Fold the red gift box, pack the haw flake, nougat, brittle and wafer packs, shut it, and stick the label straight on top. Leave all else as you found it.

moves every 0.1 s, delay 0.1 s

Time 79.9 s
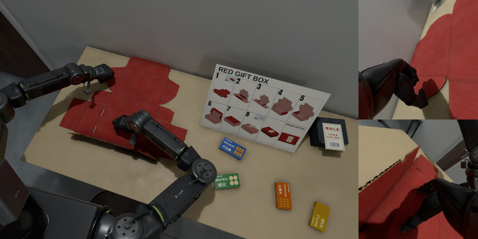C567 R442753340499600501407499538081t513489603i518586605m502591605r490590602l476588586e520710283 L419749406504597525412515454004t513485591i516473566m505463562r492466555l482467550e345687337

R497503487m503496501
R497502487
R497502487
R497503488
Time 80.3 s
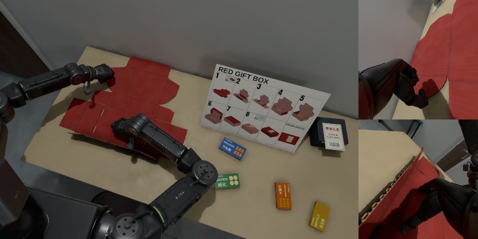C567 R441753336499600501407499538081t513489603i518587605m503591605r490590602l476588586e521711282 L419749406504597525412515454004t513485591i516473566m505463562r492466555l482467550e345687337

R497503489m502496501
R498502490m502495501
R498502492
R499502494
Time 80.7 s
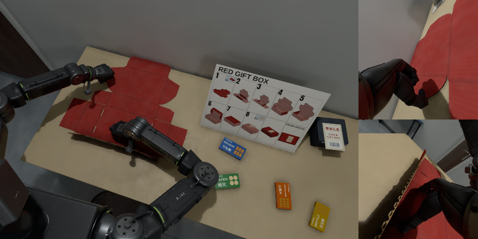C567 R440753333499600501407499538081t513489603i518587605m504590605r490590602l476588586e521711281 L419749406504597525412515454004t513485591i516473566m505463562r492466555l482467550e345687337

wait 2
R500503497
Rm501496501
hold
Rm501496502
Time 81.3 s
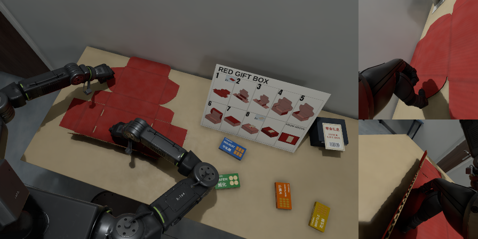C567 R440753332499600501407499538081t513489603i518587605m503590605r490590602l476588586e521711281 L419749406504597525412515454004t513485591i516473566m505463562r492466555l482467550e345687337

R499502497499498499500
R497501495499497498500
R495500494498496498500m502496501
R494500493
R494500494498497498500
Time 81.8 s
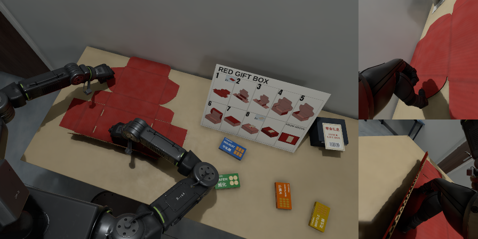C567 R439753331499600500406499535081t513489603i518587605m503588606r490590602l476588586e521711281 L419749406504597525412515454004t513485591i516473566m505463562r492466555l482467550e345687337

R494500494499497498500
R495500493
R495500493m501500500
R495500493m501501499
